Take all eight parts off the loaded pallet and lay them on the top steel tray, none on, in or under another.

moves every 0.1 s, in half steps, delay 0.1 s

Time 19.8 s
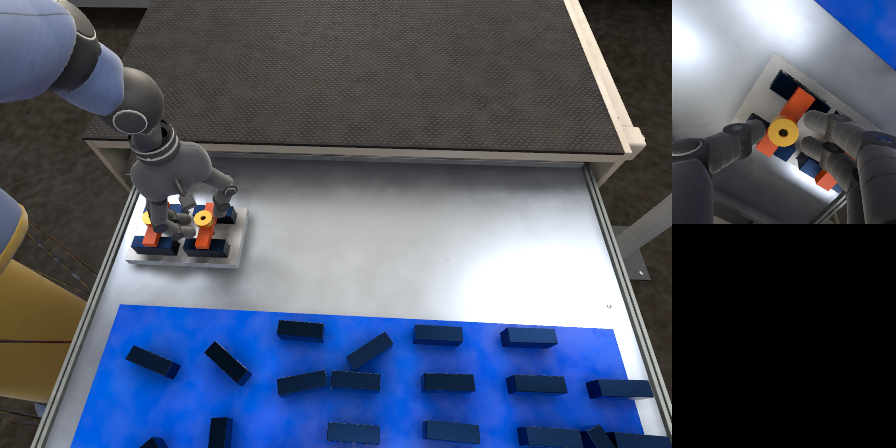C559 R441644341500600500407500463038t500469677i515530678m485529678e418498250

R498500504500598500500
R498500504500598500500e519530484
R497500502500598500500
R498498501500598500500e517530485
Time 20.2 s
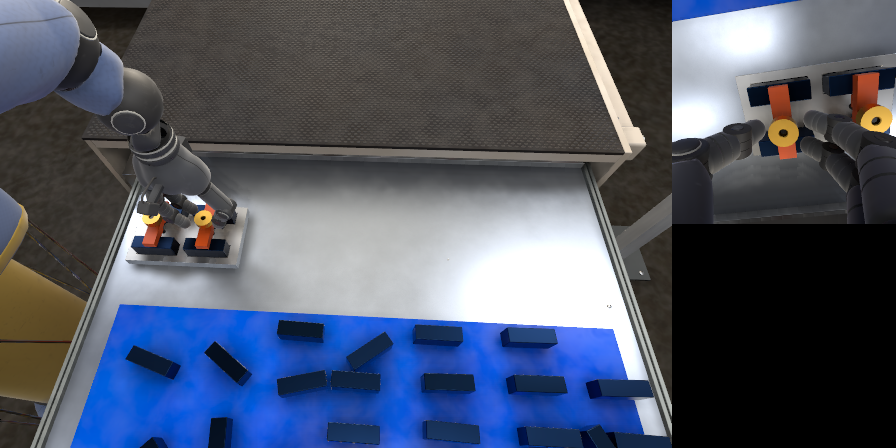C559 R441644341500600500404500527038t500469677i515530678m485529678e422505246

R499498503501598502500
R499498503500598500500e518532487
R498500504500598500500
R498498504500598500500t500504500i500496500m500496500e516528491
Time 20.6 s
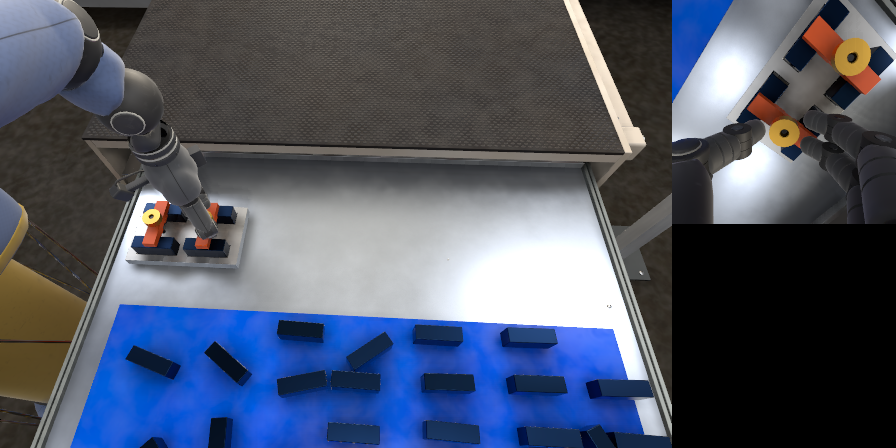C559 R441644341500600500456500590038t500469677i515530678m485529678e426512243

R498498501501598502500t500511500i500490500m500495500
R499498503500598500500i500490500m500495500e515530489
R499500503498598501500t500505500i500495500m500495500
R498498504500596500500t500498500i500500501m500495500e512528493
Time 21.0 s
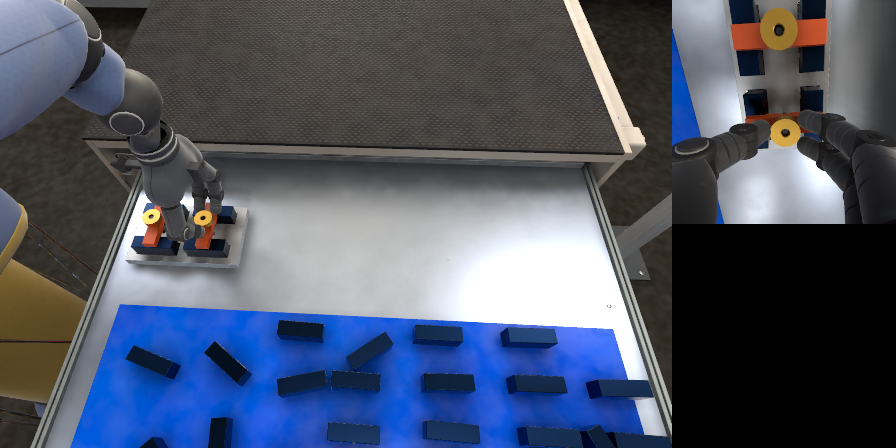C559 R441644341500600500520500598027t500475677i515524678m485525678e429518240

R498498504500564500500t500504498i500498499m500499499
Rt500512496i500492498m500495498
R499498503500472500500t500519493i500487495m500489496
R499498503500426500500t500517494i500489496m500490497e491480505
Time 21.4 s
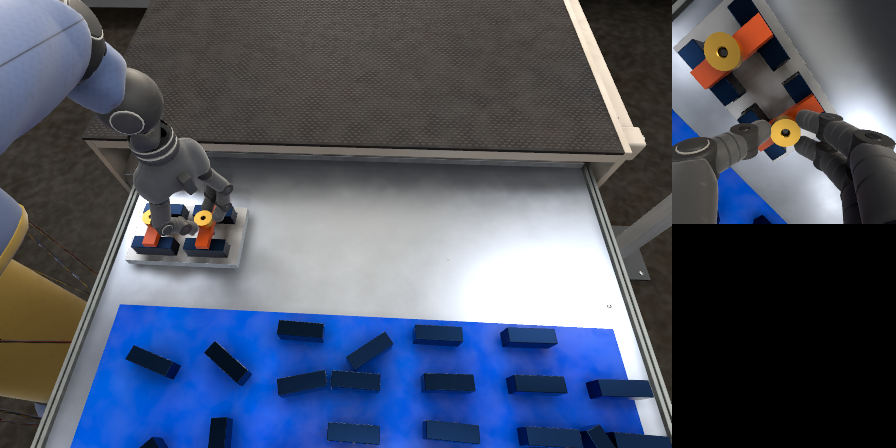C559 R441644341500600500569500572024t500475677i515521678m485522678e431521240

R500498504500406500500t500518493i500487495m500489496
R499498505500400500500t500520492i500486495m500488496e487474510
R498496504500400500500
R498496504499400498500
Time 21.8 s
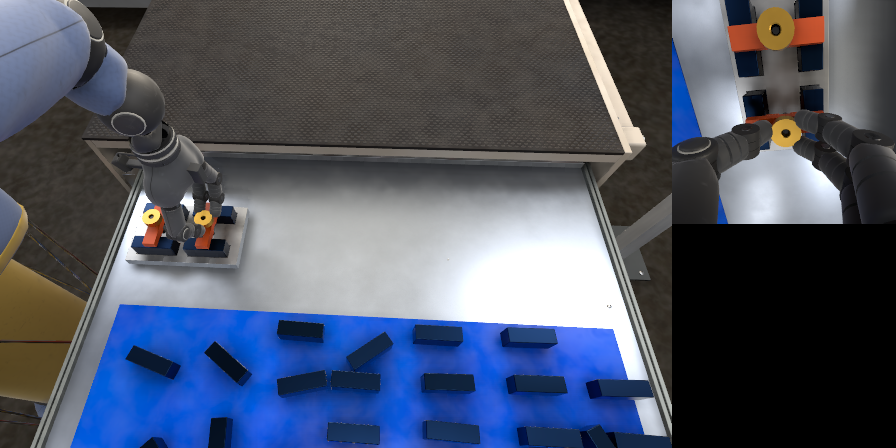C559 R441644341500600500514500599020t500477676i515520678m485520677e428516241

R496496505499400498500e486470513
R496496505500400500500
R496496505500400500500e485472514
R495496503500400500500
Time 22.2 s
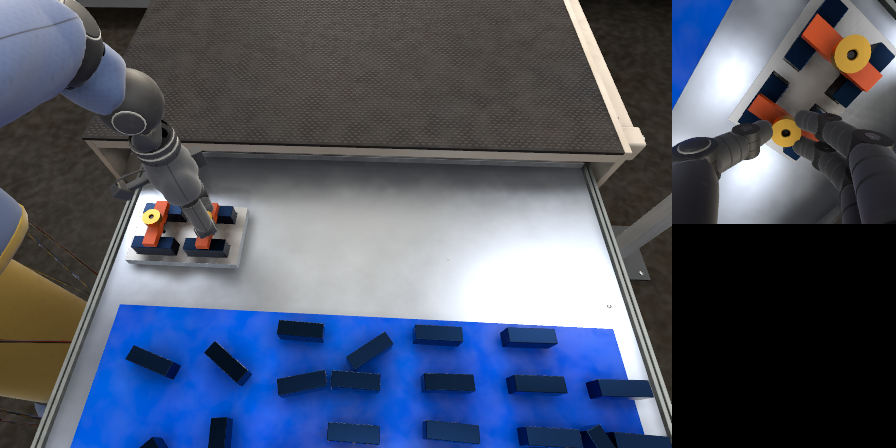C559 R441644341500600500443500582020t500477676i515520678m485520677e425510244

R495496503500400500500e483472515
R495496503500400500500
R494496501499400498500e482472517
R494496501499400498500
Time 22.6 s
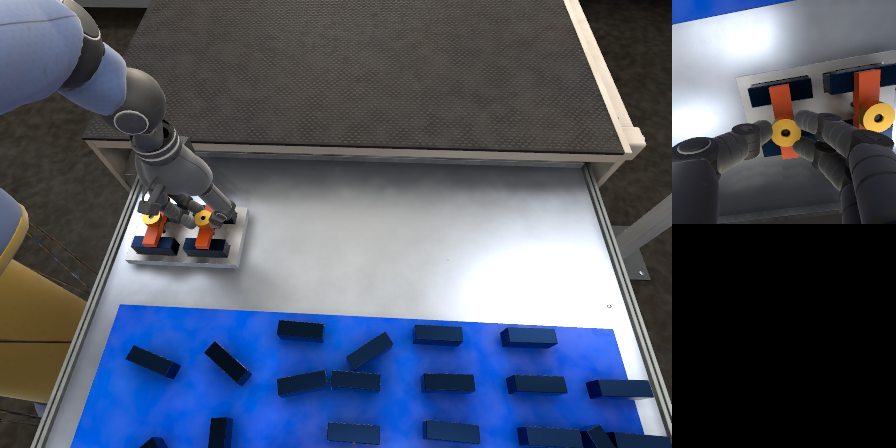C559 R441644341500600500402500521020t500477676i515520678m485520677e421504247

R494498501500400500500e482472520
R494496501498402501500t500519492m500490496
R493496500498402501500
R495496499500400500500e479472519
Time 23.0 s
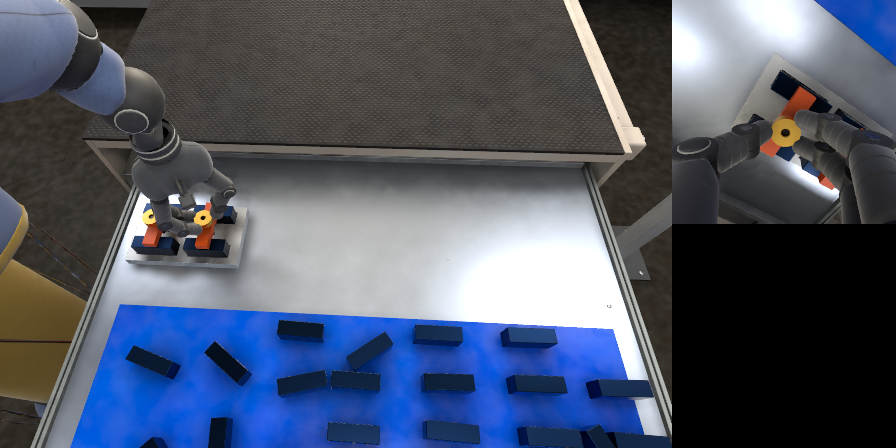C559 R441644342500600500414500450020t500477677i515520678m485520677e417497252

R495496499500398500500
R495496499499400498500
R496496498500402500500t500521492e478474522
R496496498500400500500
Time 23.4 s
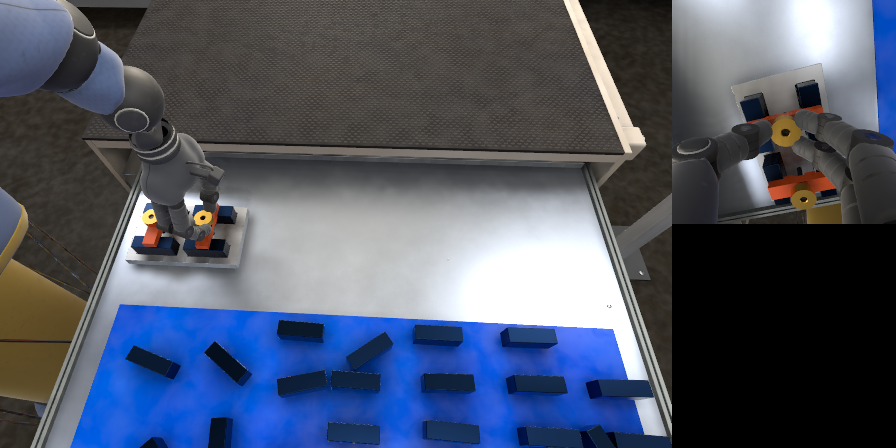C559 R441644342500600500471500404020t500477676i515520678m485520677e413491257

R497496499499400498500
R497496499499400498500e475476529
R499496498500400500500
R499496498500400500500e475476529
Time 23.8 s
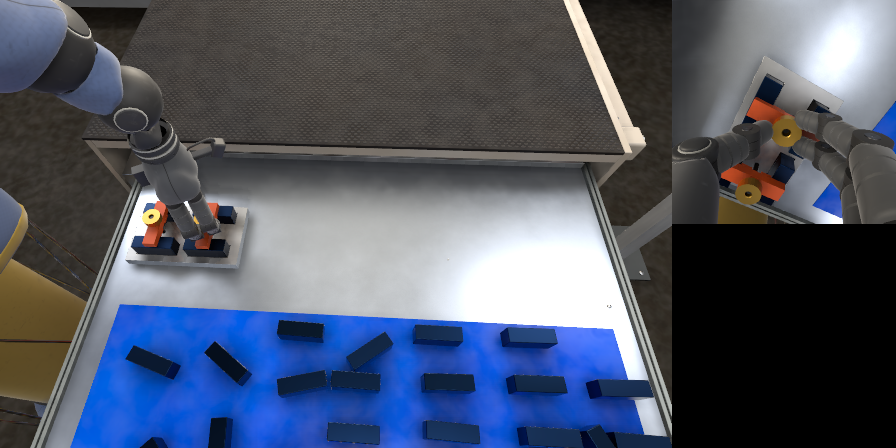C559 R441644342500600500535500406020t500478676i515520678m485520677e407485263

R499496498500400500500t500519493
R500496500499402498500t500510497i500493498m500495499
R502496499499400498500t500499500i500499500m500499500
R500496500500420500500t500499500i500502500m500501500e478484529
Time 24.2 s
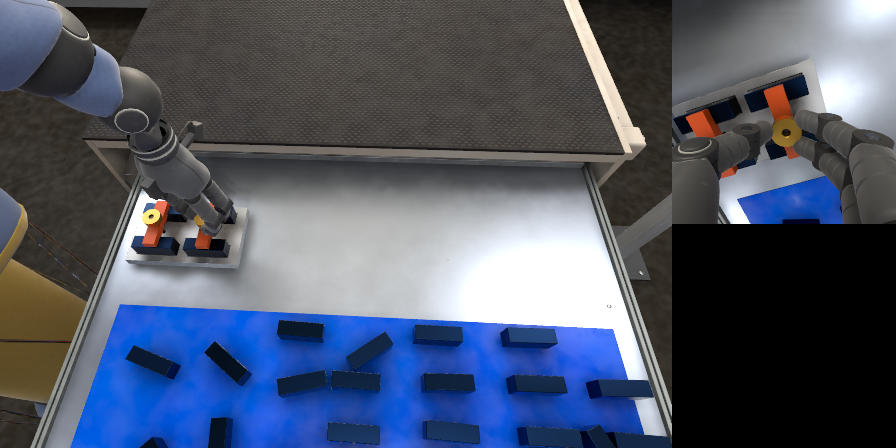C559 R441644341500600500593500464021t500477677i515520678m485521677e402480269

R501496502500458500500t500498500i500503500m500503500
Rt500498500i500504500m500504500
Rt500494499i500507500m500507500
Rt500494499
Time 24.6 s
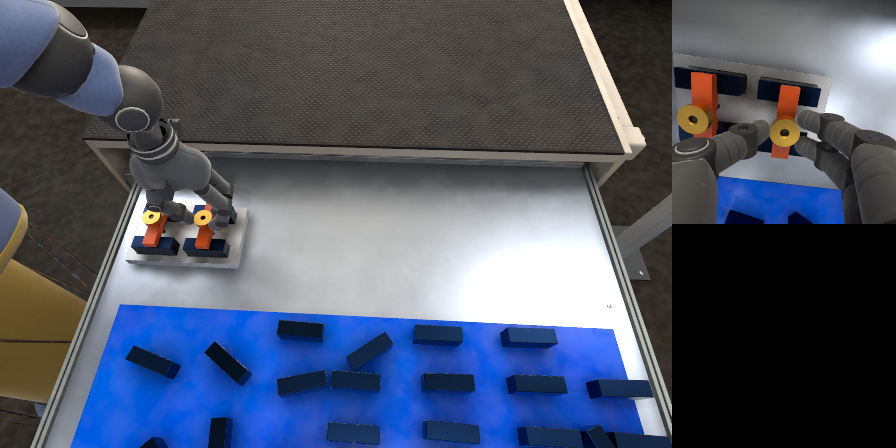C559 R441643342500600500600500500027t500474677i515523678m485523678e398477273

Rt500496500
Rt500499500i500502500
R497498502500520500500
R498500501500558500500
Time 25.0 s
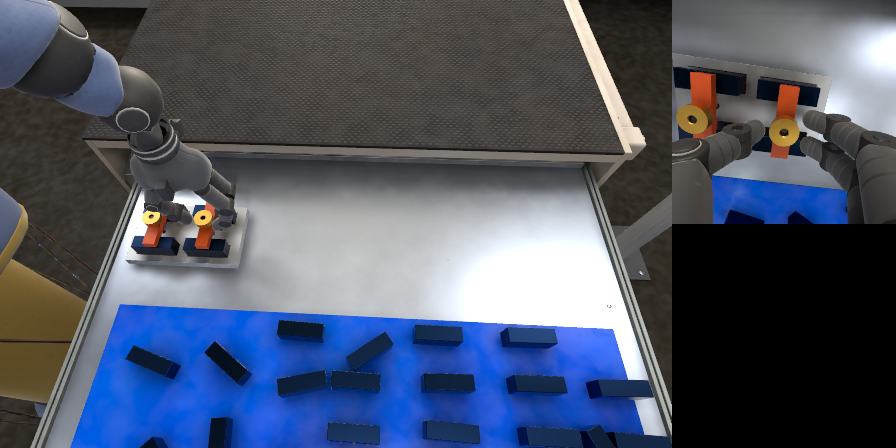C559 R441643341500600500600500500038t500468677i515529678m485529678e398477273

R498500501500586500500
R498498501500596500500e528524469
R498498501500598500500
R497498502500598500500
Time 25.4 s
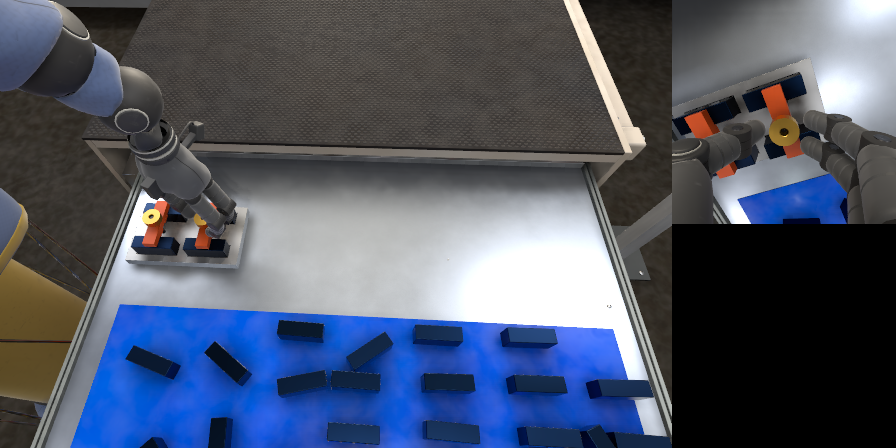C559 R441644341500600500584500446038t500469677i515529678m485529678e403481267

R497500502500598500500e526528473
R498500501500598500500
R499498503500598500500e527528475
R499498503500598500500
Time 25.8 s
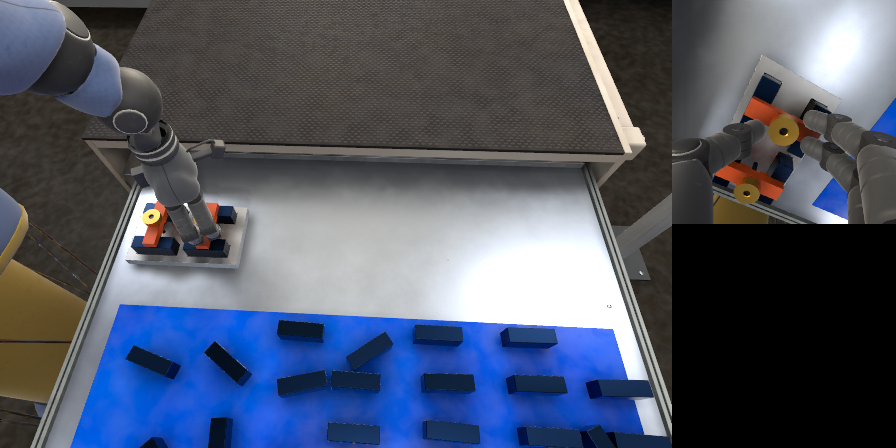C559 R441644341500600500526500403038t500469677i515529678m485529678e409487260

R498500504500598500500e525530479
R498500501500598500500
R498498501500598500500e524530477
R498498501500598500500
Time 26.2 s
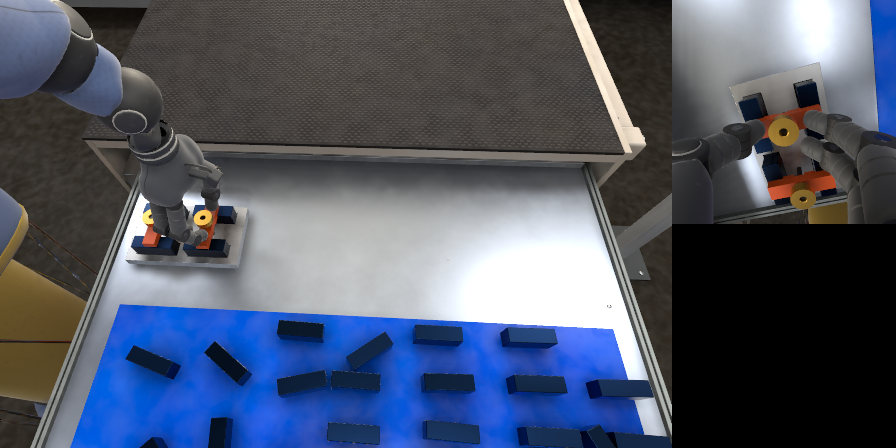C559 R441644341500600500453500412038t500469677i515529678m485529678e414493255

R498498504500598500500e522530482
R498498504500596500500
R498498504500598500500e522530482
R498500501501598502500
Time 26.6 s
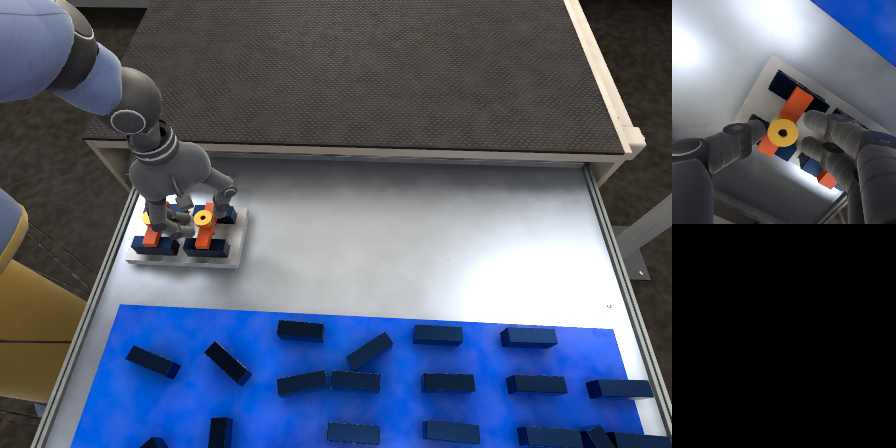C559 R441643341500600500406500467038t500469677i515529678m485529678e418499250

R498500501501598502500e520532483
R498500501498598501500
R498498504498598501500
R498498504500598500500e517532485
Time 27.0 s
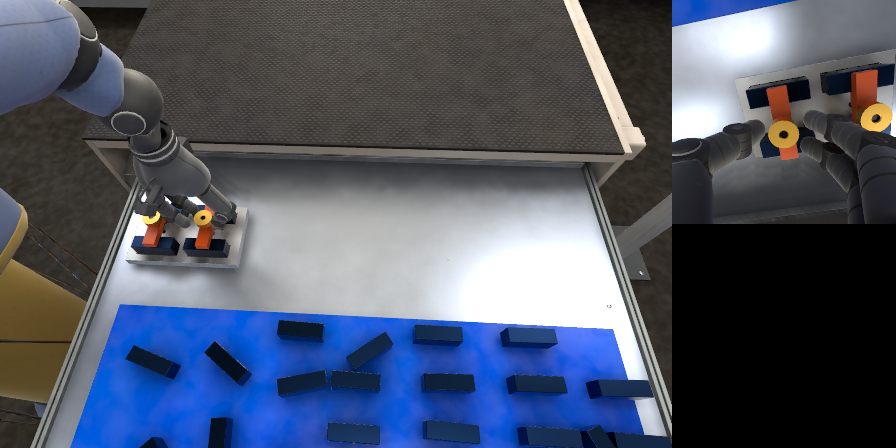C559 R441644341500600500408500540038t500469677i515529678m485529678e422505246

R499498503500598500500
R498498501500598500500e516530488
R499500503500598500500
R498500504500598500500t500506500i500494500m500495501e516530491
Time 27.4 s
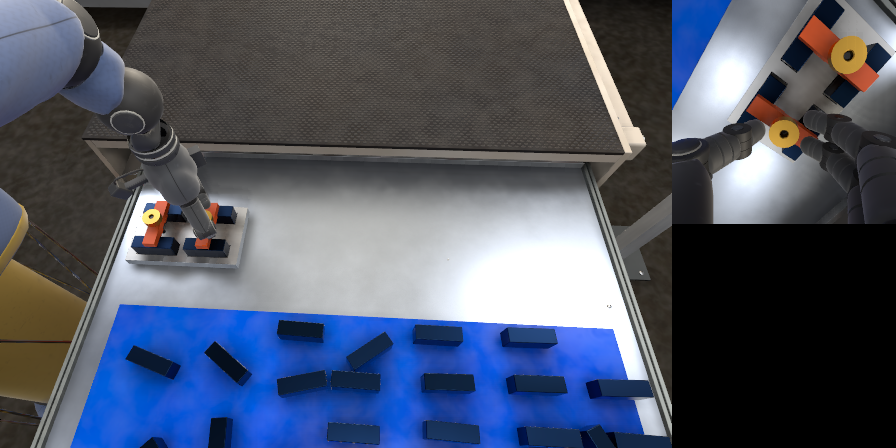C559 R441643341500600500460500591038t500469677i515529678m485529678e426512243

R498500504500596500500t500505500i500497500m500497501
R498498501500596500500t500506498i500495498m500496499e513528490
R498498501500598500500t500505500i500495500m500494500
R499498503500592500500m500495500
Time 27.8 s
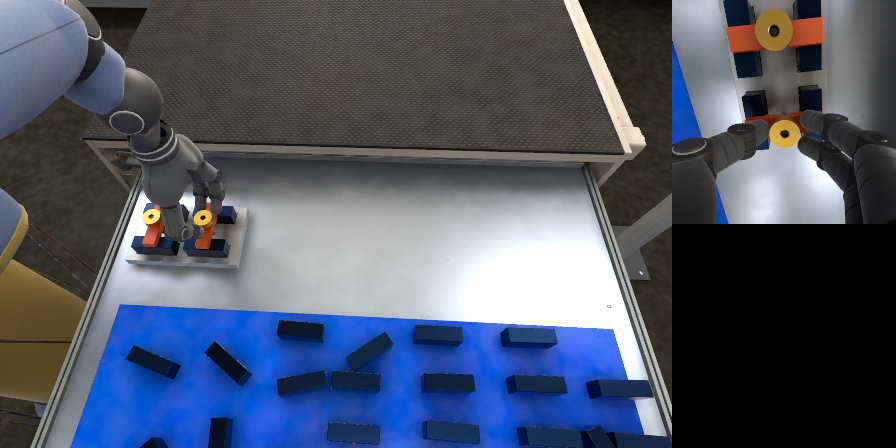C559 R441644341500600500532500595029t500474676i515525678m485526678e429518240

R499498503500558500500t500498501i500497501e509518495
R498498504500514500500t500502499i500499499m500498499
R498498504500460500500t500510496i500494497m500493497
R498498504500420500500t500511496e490480506
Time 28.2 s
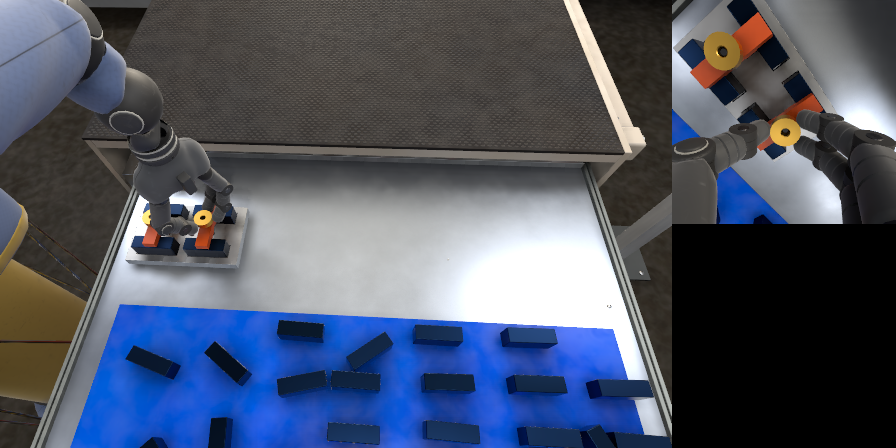C559 R441644341500600500569500573025t500474677i515522678m485521678e431521239

R499498503500404500500t500510497i500495499
R498496504499402498500t500512496i500494498m500493498
R498496504499402498500t500514495i500492498m500491497e486472513
R498498504500400500500t500516494i500490497m500489496
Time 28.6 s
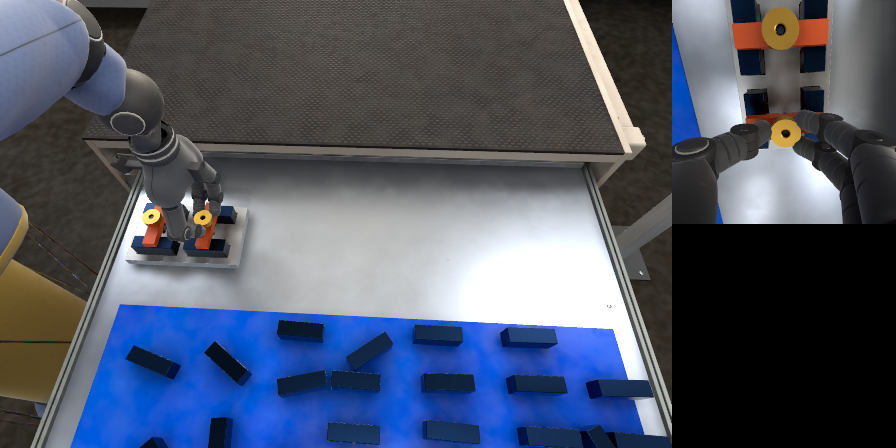C559 R441644341500600500519500598022t500476676i515521677m485520677e428517241

R498496504500402500500t500518493i500489496m500488496e486472513
R496496505500400500500
R496496505499400498500m500488496e484472516
R495496503499400498500t500519493
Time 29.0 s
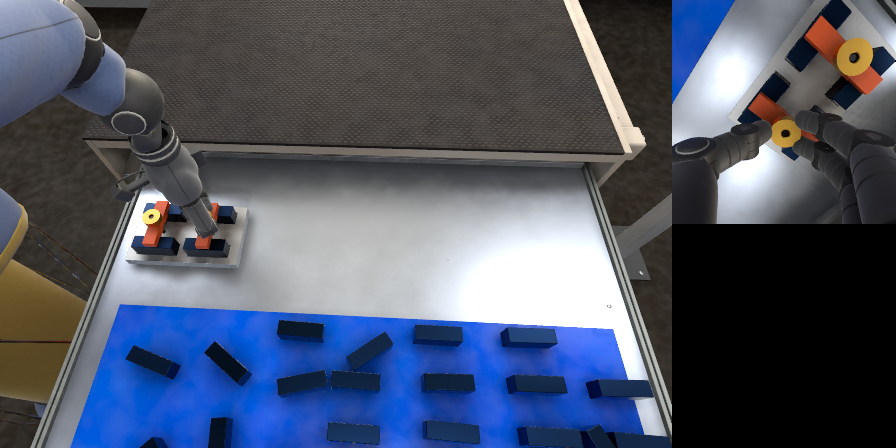C559 R441644341500600500439500580021t500477676i515520677m485520677e425510244

R495496503498402501500e484472516
R495496503498402501500
R495496503500402500500e482472517
R494496501500402500500
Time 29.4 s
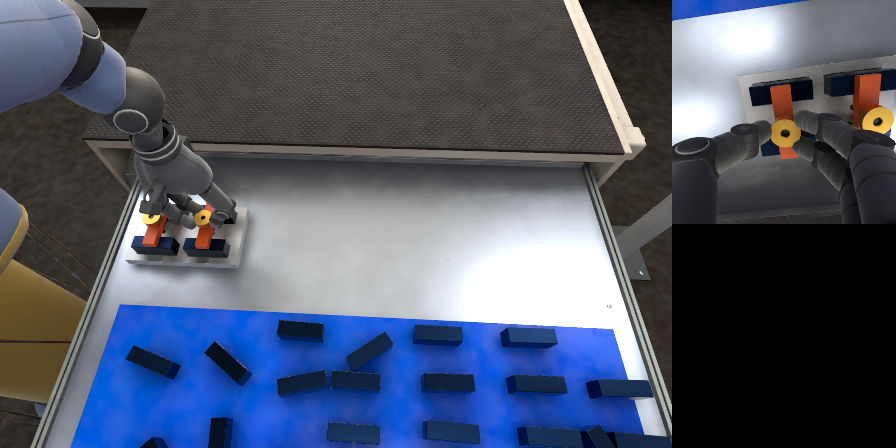C559 R441644341500600499401500517021t500477676i515519677m485519677e421503248

R494496501500400500500
R494496501500402500500e481472518
R494496501499402498500
R494496501499402498500
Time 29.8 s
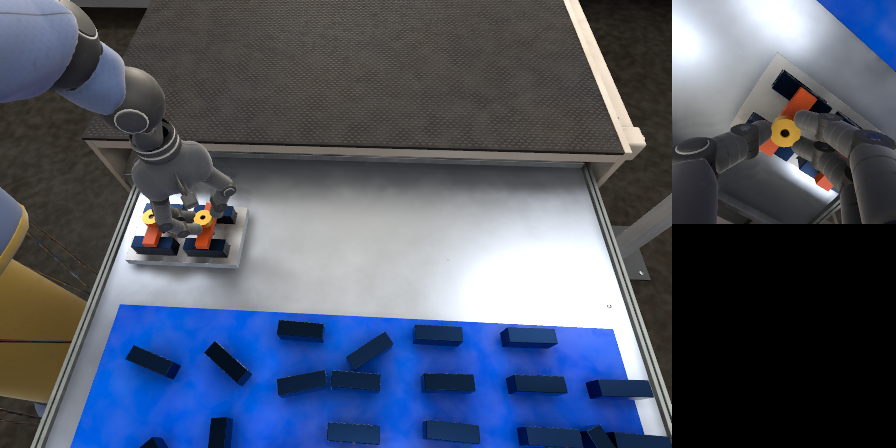C559 R441644342500600500416500445021t500476676i515519677m485519677e417497252

R496496500500402500500e480474521
R495496499498402501500
R495496499498400501500
R497496499500402500500e476474523
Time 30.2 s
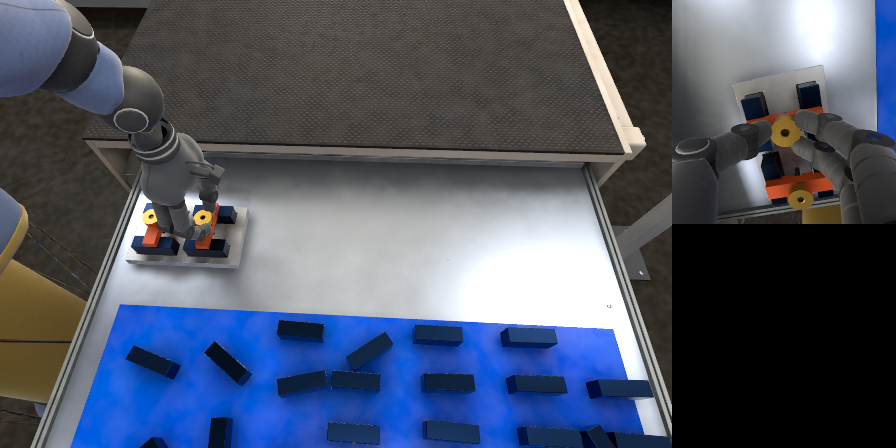C559 R441644342500600500475500403020t500476676i515520677m485519677e412491257

R497496499500402500500
R497496499499402498500
R499496498499402498500
R499496498500402500500e475476529
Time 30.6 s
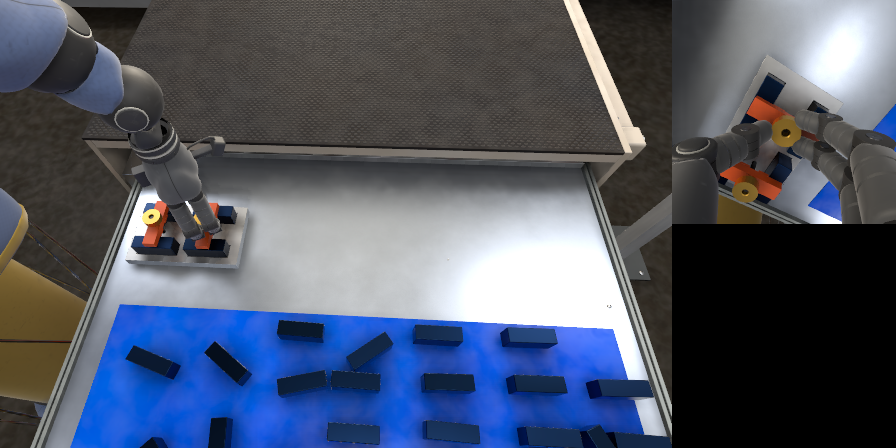C559 R441644342500600500548500412020t500477676i515520677m485520677e407485263

R499496498500402500500t500517493i500490497m500490496
R500496500500402500500t500508498i500496499m500495499
R500496500500402500500t500499500i500501500m500500501
R500496500499428498500t500498500i500502500m500501500e479484528
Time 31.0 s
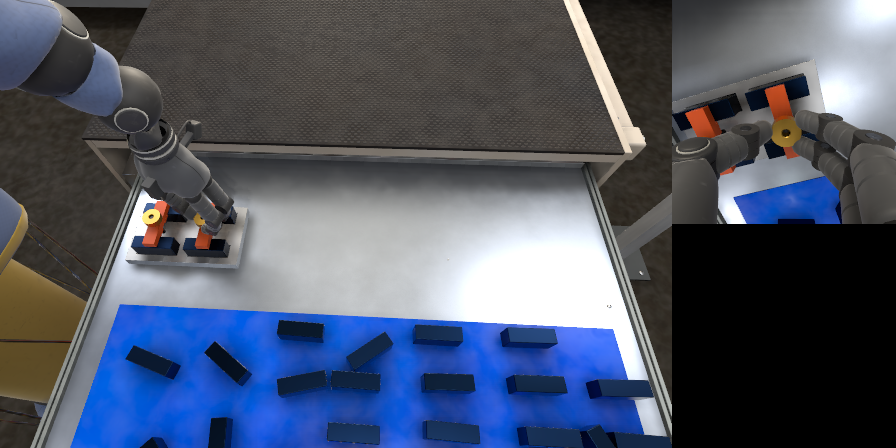C559 R441643341500600500595500468021t500477676i515520677m485520677e402480269

R498498501499468498500t500497500i500503500m500503500
R499498503t500497500i500504500m500504500
Rt500495500i500506500m500508500
R498498501t500496500
